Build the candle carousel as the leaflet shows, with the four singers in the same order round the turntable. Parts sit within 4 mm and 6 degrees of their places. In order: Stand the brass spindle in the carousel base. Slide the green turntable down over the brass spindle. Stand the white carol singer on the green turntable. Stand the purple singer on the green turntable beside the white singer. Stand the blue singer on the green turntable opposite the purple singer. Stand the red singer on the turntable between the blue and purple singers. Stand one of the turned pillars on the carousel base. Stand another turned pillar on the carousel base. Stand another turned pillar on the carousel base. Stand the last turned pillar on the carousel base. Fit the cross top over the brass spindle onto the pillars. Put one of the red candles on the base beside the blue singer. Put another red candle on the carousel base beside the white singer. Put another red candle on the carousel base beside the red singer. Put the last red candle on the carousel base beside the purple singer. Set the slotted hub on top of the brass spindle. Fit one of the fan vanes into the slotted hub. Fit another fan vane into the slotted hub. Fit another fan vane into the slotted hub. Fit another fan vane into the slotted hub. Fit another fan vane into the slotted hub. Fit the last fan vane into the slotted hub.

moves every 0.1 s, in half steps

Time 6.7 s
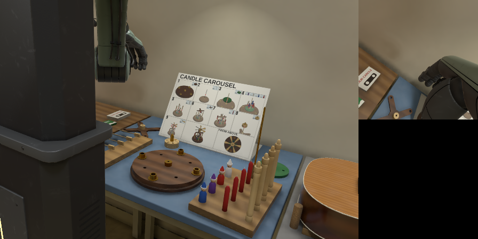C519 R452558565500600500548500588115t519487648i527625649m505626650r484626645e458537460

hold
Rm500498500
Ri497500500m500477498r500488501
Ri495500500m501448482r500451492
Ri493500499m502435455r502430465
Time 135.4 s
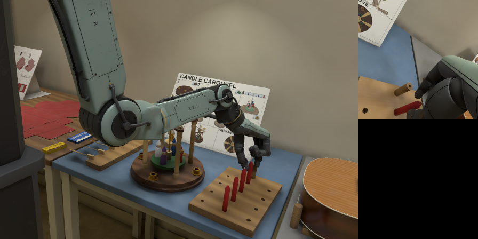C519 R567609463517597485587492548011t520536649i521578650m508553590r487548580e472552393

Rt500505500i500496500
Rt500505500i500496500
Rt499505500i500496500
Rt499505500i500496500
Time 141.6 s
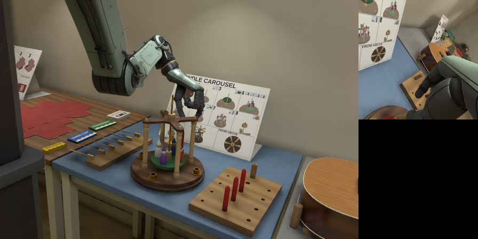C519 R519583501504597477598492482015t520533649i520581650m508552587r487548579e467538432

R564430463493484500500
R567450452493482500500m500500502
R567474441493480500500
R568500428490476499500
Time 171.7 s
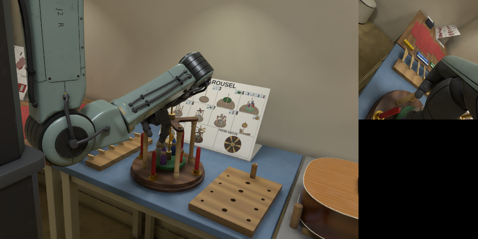C519 R491584456507598521422493562015t519531649i520580650m508552584r487548579e453554375

R492418550497540502500m500500503
R488438577498544504500m500500503
R488458603498548504500
R492476617498552504500m500500503
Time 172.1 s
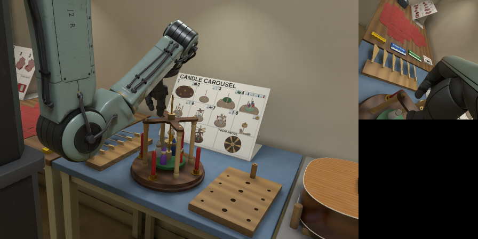C519 R489570472512598514447494584015t519532649i520580650m508552587r487548579e458554381

R497490625499556506500m499501502
R503504624500558504500
R510518619502558506500
R517530615502560506500
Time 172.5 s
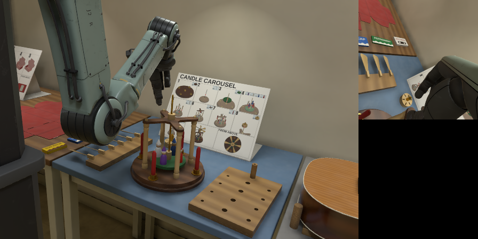C519 R489570499511599506488495599015t519532649i520580650m508552589r487548579e463552395

R523546606502562506500
R529562598503562505500
R531574582505558504500
R530580569506554506500
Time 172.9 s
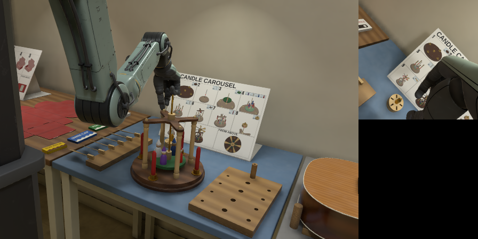C519 R495583521508600501534496594015t519532649i520580650m508552589r487548579e464548410

R527580557506548506500
R527578547507544503500
R526576540506540501500
R522572534504532502500
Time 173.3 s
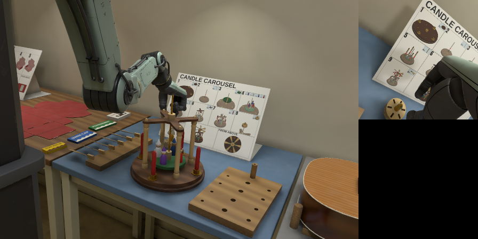C519 R501600532504600502564496577015t519532649i520580650m508552589r487548579e465544421

R517566527503524501500
R509554513502514499500
R502540503
R501522497
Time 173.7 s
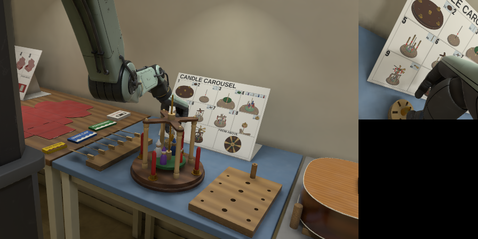C519 R503611537503600502573496569015t519532649i520580650m508552589r487548579e466540428

R501508497502500499500
hold
hold
R501512502
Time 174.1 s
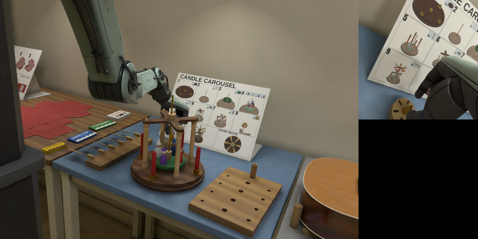C519 R503612536504600503573495568015t519532649i520580650m508552589r487548579e466541427

R501522502
R503528501
R503528501
R501524502
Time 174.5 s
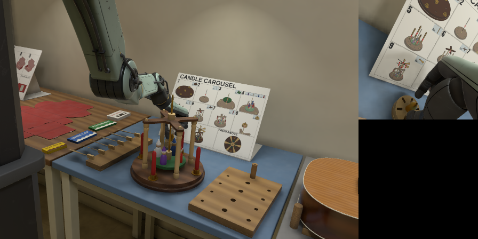C519 R504617537504600503573495568015t519532649i520580650m508552589r487548579e466539429

R499518503t500502500i500498500
R501510502t500505500i500495500
R502504499
R502502499t500504500i501494500
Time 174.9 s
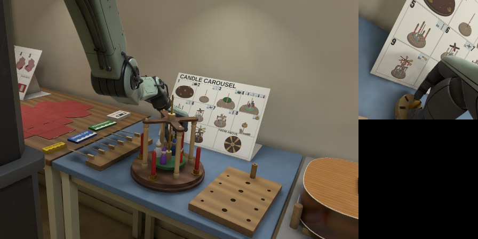C519 R504621537504600503573495568009t520536649i521577650m508552589r487548579e467538431

Rt500504500i501494500
Rt500504500i501495500
Rt500501500i501494500
Ri500498500
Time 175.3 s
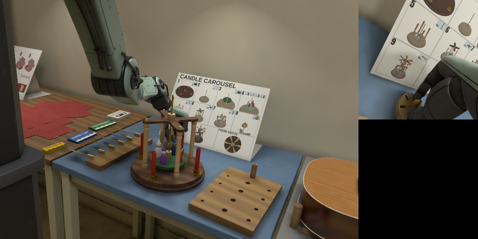C519 R504621537504600503573495568004t520539649i522571651m507553589r487548579e467538431

Rt500504499i500496499
Rt501509498i501493497m501500496r500500497
Rt501511497i501491497r500500496
R500498500
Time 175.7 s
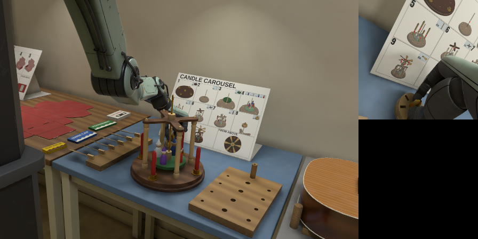C519 R504621537504600503573495568002t520540649i521570650m508553586r487548576e467538431

R500494500t501511497i502490497m500500496r500500497
R500490500r500500497
R500484500m500500496r500500497
R500474496m500500496r500501497
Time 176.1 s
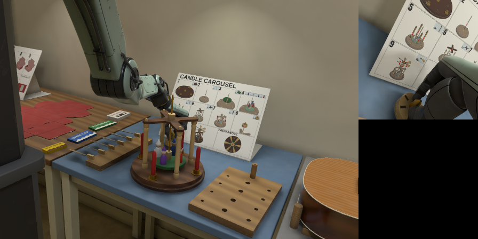C519 R504619537504600503573495569002t520540648i522570650m508553582r487548573e467539430

R501460490500502500500r500501497
R500444478m500500496r500501497
R501432468500502500500
R501422461500504500500m500501497r500501498
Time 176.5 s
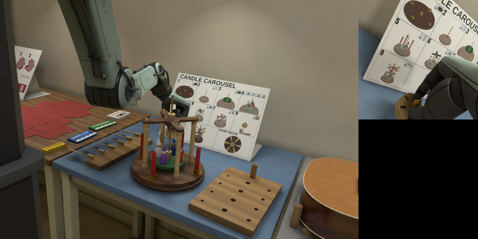C519 R504605531504600504574494567002t519540648i522570650m508553577r487550570e465543422

R502414456
R504408450498504501500
R505400445498506501500r499502499
R502394440498506501500
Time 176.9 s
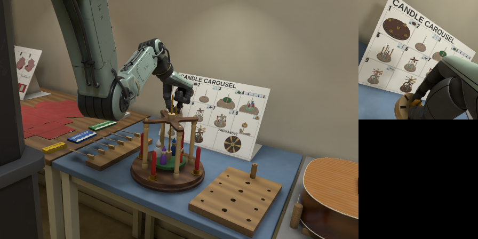C519 R505583520504600505576494564002t519540648i522570650m508554576r486551568e464547413

R499394436
R500396433497504499500
R497402428496506500500
R492406424497506502500
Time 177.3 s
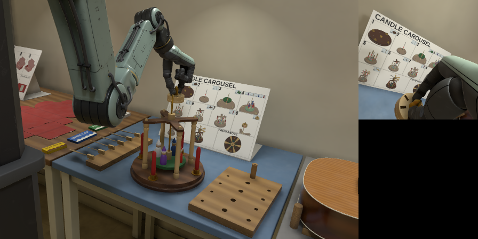C519 R504561504504600504578494562002t519540648i522570650m508554576r486552568e463549408

R491414420498506501500
R491426420497506499500
R492442424496504500500
R495460432496504500500
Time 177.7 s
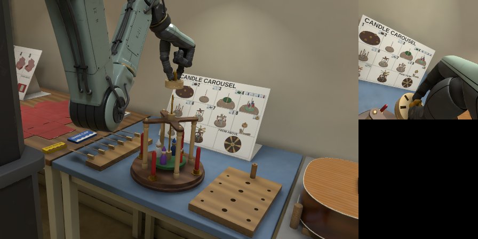C519 R502546487505600504580494559002t519540648i522570650m508554576r486552568e463550404

R499484446
R500502462t503510498
R500516481
R500520493
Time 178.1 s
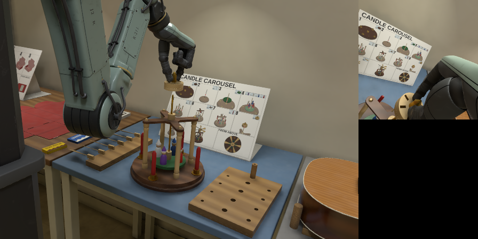C519 R502547480504600503581494558002t520540649i522570650m508554576r486552568e462552399

R499514498
hold
R501500502
hold
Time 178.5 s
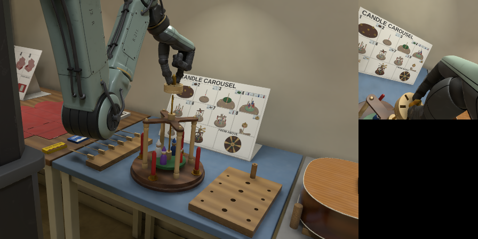C519 R502548480504600503581495558002t520540649i522570650m508554576r486552568e461552398

hold
hold
R500504500498502501500
R500508500498504504500
R500510500498504504500
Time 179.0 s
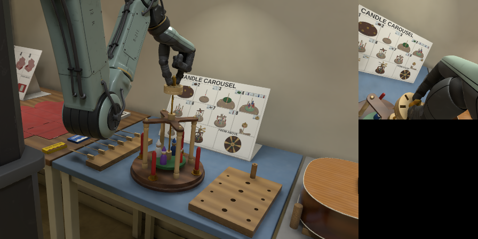C519 R502549480503600502582497557002t520540649i522570650m508554576r486552568e462552398

R500512500
R499510498
R499510498
R500510500
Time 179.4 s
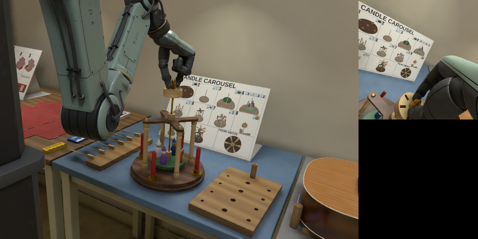C519 R502552480502600501582497557002t520540649i522570650m508554576r486552568e461552397

R500510500
R500510500
R500510500
R501508497
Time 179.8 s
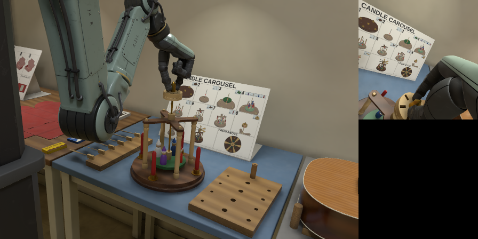C519 R502554480502600501582497557002t520540649i522570650m508554576r486552568e461552395

R501508497
R500510500
R500510500
R500510500
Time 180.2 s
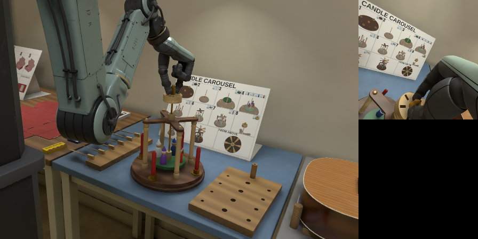C519 R502556480502600501582497557002t520540649i522570650m508554576r486552568e460553393

R500506500
R500500500
hold
hold
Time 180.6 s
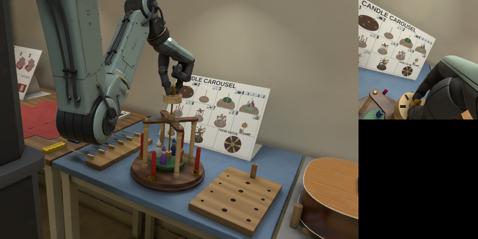C519 R502556480502600501582497557002t520540649i522570650m508554576r486552568e460553393

R500500500
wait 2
R500498500t501509497i500491497
Rt500504499i500496499
R500498500t500499500i501500500
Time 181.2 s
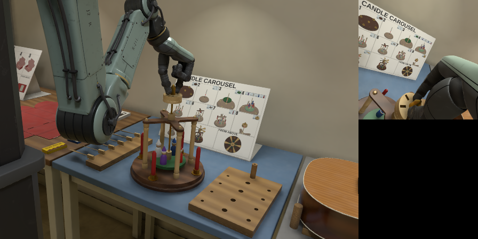C519 R502556480502600501582497557003t520540649i521570650m508554576r486552568e460553393

Ri501501500
Rt500499500i500501500
Ri500501500
Rt501498500i500502500
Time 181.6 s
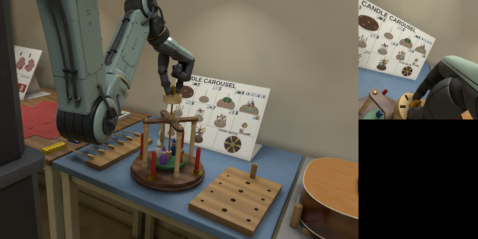C519 R502556480502600501582497557006t520538649i522572651m508554576r486552568e460553393

R500498500t500494500i499506500m500500502r500499502
R500484500t500493500i498508500m500499506r501497507
R500470500m500497507r501497508
R500462500m500499508r501498508
